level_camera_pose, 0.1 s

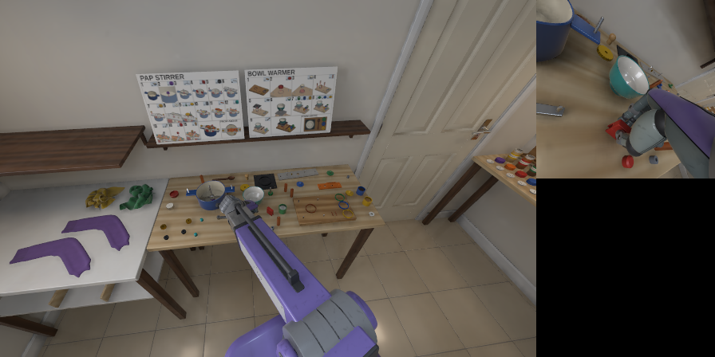R -97 853 626, 11 99 -6, 46 0 89, 9, tips 16 36 121, 24 60 122, 7 60 123, -8 31 75, -17 31 67. Base. Camera 892, 0 69 73, 100 0 0
R476713406511599494546500589009t500500500i500500500m500500500r500500500l500500500 B500500500

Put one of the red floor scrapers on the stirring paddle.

R476711407511599494546500589000t501511496i499493498m500494498r500499496l502500496
